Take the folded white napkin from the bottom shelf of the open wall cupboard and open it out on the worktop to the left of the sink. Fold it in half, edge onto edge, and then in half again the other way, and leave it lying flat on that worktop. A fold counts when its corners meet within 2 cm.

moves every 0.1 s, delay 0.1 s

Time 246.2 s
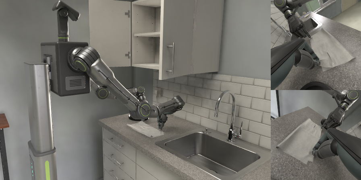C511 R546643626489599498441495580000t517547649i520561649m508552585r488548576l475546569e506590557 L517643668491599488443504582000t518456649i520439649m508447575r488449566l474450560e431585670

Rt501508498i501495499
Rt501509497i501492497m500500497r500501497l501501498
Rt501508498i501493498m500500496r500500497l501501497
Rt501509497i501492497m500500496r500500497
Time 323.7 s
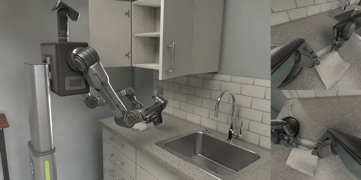C511 R525642648431569523568551553000t518546650i520562650m508552578r488550569l474549562e484604561 L508642672491580441408471473000t518453649i520437650m507448580r488451571l474452565e411603664

R505506505496500497500t501516495i502488496 L505506503507505499500t500486496i501512496m500500497r500499497l500499498
Rl500500499 Lt500484496i501512496m500499497r500499497l500499498
R500500500m500500499 Lt500485496m500499497r500499497l500499498
R499499499500500499500t501512496i502491497 Lt501489497i502510497
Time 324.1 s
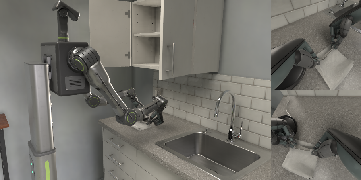C511 R528644650433572519570551551000t518546650i520562649m508553575r488551567l474550561e485602565 L511645673489585449406474477000t518453649i519437650m507447577r488449568l474451562e414601664

Rt500511497i501493498m500500502r500499502l501499502 Lt500491497i501509497m500500501r500500501l501501501
Rm500499504r500499503l501499503 Lm500501503r500501503l501501502
Rm500499504r500499503l501499503 Lm500501504l501501503
Rm500499503r500499502 Lr500501502
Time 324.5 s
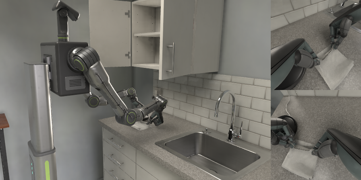C511 R528644650434572520570550551000t518546650i520562650m508553578r488550569l474549563e485602565 L511645673489585449406474477000t518454649i520438650m507447578r488450569l474451563e414602664

Rm500500502l501499501 L499499500t500491497i501507498m500500502
R500499500500500497500t500505498i500497499m500500503r500500502l501500502 L500499500501501499500t500496498i500502499m500500503r500501502l500500502
R501499501500500495500t500496499i499509501m500500506r500499505l501499505 L502499500502502498500t500504499i499493500m500501506r499499504l500500503
R501499502500500493500t500491499i498515501m500500507r500500505l500499504 L503499500502503497500t500508499i498487500m500500507r499500505l501502506
R501498502500500493500t500491498i498514499m500500506r500501504l500500503 L504499499503503496500t500509499i498483500m500500506l501502504
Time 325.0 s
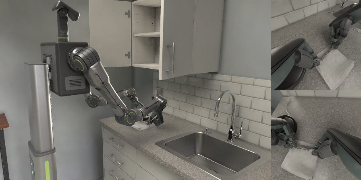C511 R528645650435573519571549551000t518545649i520562650m508552581r488549572l475548565e484603565 L511645673489585449406474477000t518455649i520438650m507448581r488451572l474452565e414602664

R501499502500499493500t500494499i499508498r500500502l500500502 L504499499503502496500t500506500i499492500m500500503r500500502l500501503
R502499502500499493500i500502499r500500502l500500502 L504500499503502496500r500501502
R501499502501499493500 L503500500503502496500l500500501
R501499503501499491500r500499501l501499501 L504500500503503496500
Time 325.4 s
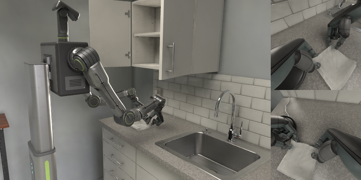C511 R529645651440578519574544551009t518537648i518575649m508552588r488549577l474547569e482604566 L513645674491587452404479479009t518463648i518424650m507448588r488451576l474453570e414602663

R502499506503498487500r500499501 L507500500504504494500r500501501
R504500509505495483500 L510500500505506492500
R505500510506494480500 L512501500506507491500
R505500511507493479500 L513501500506507491500
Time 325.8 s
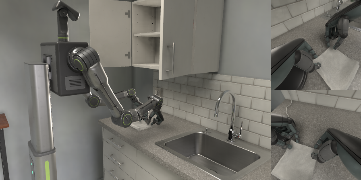C511 R531645653451585520578532554009t518537648i518575650m508552588r488548578l475546571e478605567 L516646674494590456402486483009t518463648i518425650m507448588r488452578l474454571e415601662

R506499512508492480500 L514500501506506491500
R507498512508491482500 L515499502505506491500
R509495513508490484500 L516495503505507491500
R510490510508490485500 L515490504504507491500
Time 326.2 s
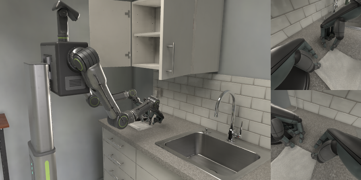C511 R534646657469592523577510563009t518537648i518575650m508552588r488548578l475546571e472608567 L521646675500593463401496490009t518463648i518425650m507448588r488452578l474454571e416601663

R510479504507492488500 L510479504504505491500
R509469496505494490500 L504469504503504492500
R508461491505495492500 L499461502503503492500
R506461489504496493500 L498461502503503492500
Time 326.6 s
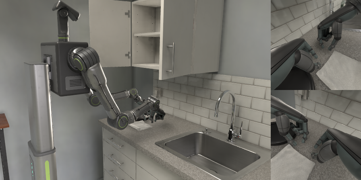C511 R538641659480594528571494570009t518537648i518575650m508552588r488548578l475546571e472608565 L525641676507594467400506497009t518463648i518425650m507448588r488452578l474454571e417599664

R505472492503497495500 L498472501
hold
hold
hold
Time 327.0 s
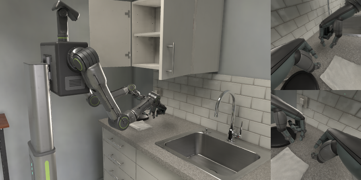C511 R540631657486594531567486573009t518537648i518575650m508552588r488548578l475546571e474608563 L525631677513594469401513500009t518463648i518425650m507448588r488452578l474454571e416600664

hold
hold
hold
hold
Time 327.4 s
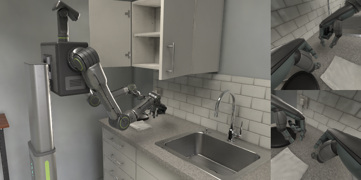C511 R541631657486594531567486573009t518537648i518575650m508552588r488548578l475546571e474608563 L525631677512594469401513500009t518463648i518425650m507448588r488452578l474454571e416600665

L499498499
hold
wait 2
R498498499500499500500 L495497501t500499500i500501500
R493498497499493499500t500496501i500504500 L481489511t500503500i500498500
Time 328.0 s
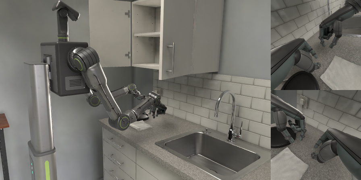C511 R540631657485594531567486573009t518537648i518575650m508552588r488548578l475546571e474608563 L525631677512594469401513500009t518463648i518425650m507448588r488452578l474454571e416600664

R488498494499485498500t500492501i500507500 L464480523t500506500i500494500
R483498492498479497500t500490500i499510500 L450474531t500510500i499491500
R481499491498476496500t500489500i499511500 L442473533t500511500i499489500
R480498491498476496500t500489500i500511500 L437476528t500511500i499489500
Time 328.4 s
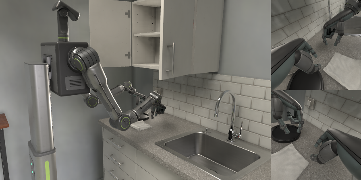C511 R537631655483595527554486583022t518528648i518583650m508552588r488548578l475546571e476608561 L515625684513594469401514500019t518471648i518418650m507448588r488452578l474454571e410603668

R481499491498476497500t500490500i500510500 L433480523t500511500i500489500
R481499491498476497500 L431484518
R482499490497475497500 L430485517
R481499491497475497500 L429486516
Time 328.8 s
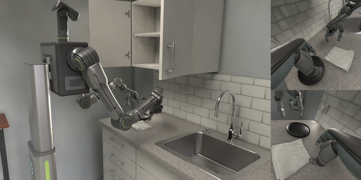C511 R532631652481596521533486593038t518518648i518594650m508552588r488548578l475546571e478608559 L496619691513594470401514499036t518482648i518407650m507448588r488452578l474454571e394607677

R481499491497475497500 L429485517
R479500492498475498500 L429486516
R478501493498476498500 L433486515
R475504494498476498500 L451490510
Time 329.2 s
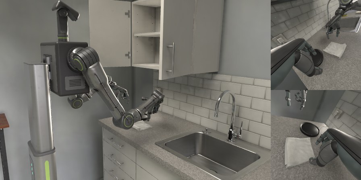C511 R525631649481597511502489599039t518517648i518595650m508552588r488548578l475546571e481606560 L471614698513594470401514500038t518483648i518406650m507448588r488452578l474454571e373609686

R473506495498476497500 L472494505
R472508496498476497500 L490497501
R472509496497476497500
R472509496497476497500
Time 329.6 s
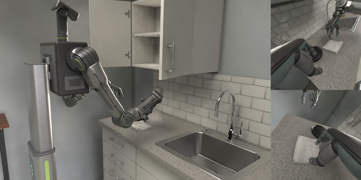C511 R517633647482598505478491597039t518517648i518595650m508552588r488548578l475546571e480606563 L461612700513594469401514500038t518483648i518406650m507448588r488452578l474454571e360607693

R470508496497475497500
R471509496498475497500
R472510496498477497500
R478514495498483498500
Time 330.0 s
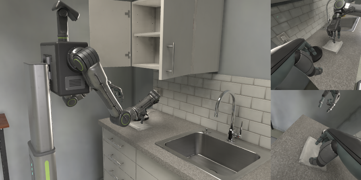C511 R507636646486599496449496586039t518517648i518595650m508552588r488548578l475546571e476605569 L461612700513594469401513500038t518483648i518406650m507448588r488452578l474454571e360607693

R482517494
R489519494499496500500
R492518494
R494516495
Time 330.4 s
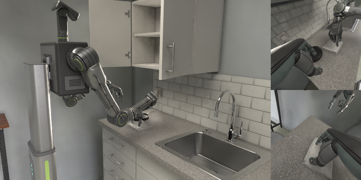C511 R501642645488599493439498579039t518517648i518595650m508552588r488548578l475546571e471606571 L461612700513594469401513500038t518483648i518406650m507448588r488452578l474454571e360607693

R495513496
R496511497
R497509497
R498507497
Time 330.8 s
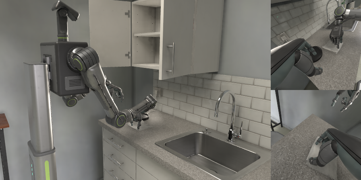C511 R500647644488599493439498579039t518517648i518595650m508552588r488548578l475546571e469607570 L461612700513594469401513500038t518483648i518406650m507448588r488452578l474454571e361606693

hold
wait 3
Rt501499500
L501499498
hold
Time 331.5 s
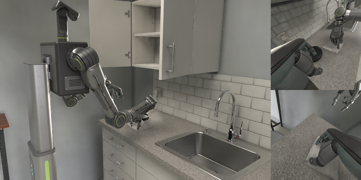C511 R500648644488599493439498579039t518517648i518595650m508552588r488548578l475546571e468608570 L461612700513594469401513500038t518483648i518406650m507448588r488452578l474454571e360607693

hold
Rt500499500
L500499499
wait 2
R500495498
R500490497
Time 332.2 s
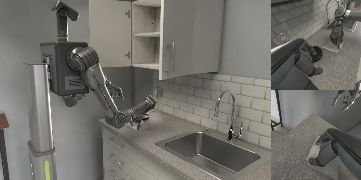C511 R500648644488599493439498579040t518516648i518595650m508552588r488548578l475546571e468608570 L462612700513594469401513500038t518483648i518406650m507448588r488452578l474454571e361607693

R500483497
R501478496
R505470493
R510464489501502499500
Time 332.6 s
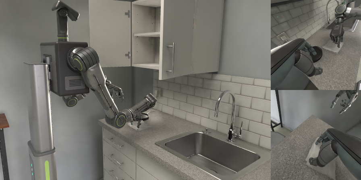C511 R500644643488599493439498579040t518516648i518595650m508552588r488548578l475546571e469608570 L462612700513594469401513500038t518483648i518406650m507448588r488452578l474454571e361607693

R519461483503507497500
R527462478505512494500
R534465474506516492500
R537467473507518491500
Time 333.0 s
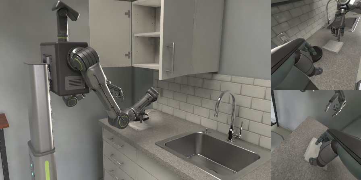C511 R506631638492600498445498584040t518516648i518595650m508552588r488548578l475546571e473607566 L462612700513594469401513500038t518483648i518406650m507448588r488452578l474454571e361607693

R538468472507518491500
R539469472507519491500
R539469472507519491500
R537470474507518491500
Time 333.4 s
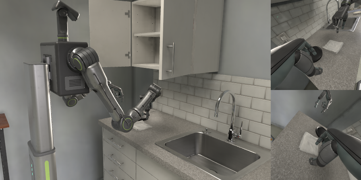C511 R519620630503600506464495593040t518516648i518595650m508552588r488548578l475546571e480608553 L462612700513594469401513500038t518483648i518406650m507448588r488452578l474454571e361607693

R527478481505513493500
hold
hold
hold
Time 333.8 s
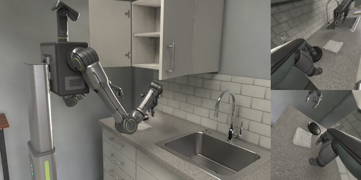C511 R528614624511599510476492597040t518516648i518595650m508552588r488548578l475546571e486607543 L462612700513594469401513500038t518483648i518406650m507448588r488452578l474454571e361607693

hold
hold
hold
hold
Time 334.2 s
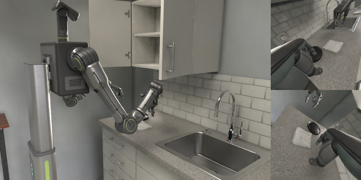C511 R528614625511599510477493597040t518516648i518595650m508552588r488548578l475546571e486607543 L462612700513594469401513500038t518483648i518406650m507448588r488452578l474454571e361607693

hold
hold
hold
hold
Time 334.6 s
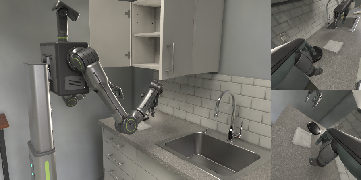C511 R528614625511599510477493597040t518516648i518595650m508552588r488548578l475546571e486607543 L462612700513594469401513500038t518483648i518406650m507448588r488452578l474454571e361607693

hold
hold
hold
hold
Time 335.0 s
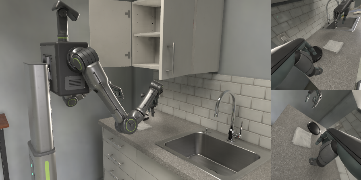C511 R528614625511599510477493597040t518516648i518595650m508552588r488548578l475546571e486607543 L462612700513594469401513500038t518483648i518406650m507448588r488452578l474454571e361607693

done
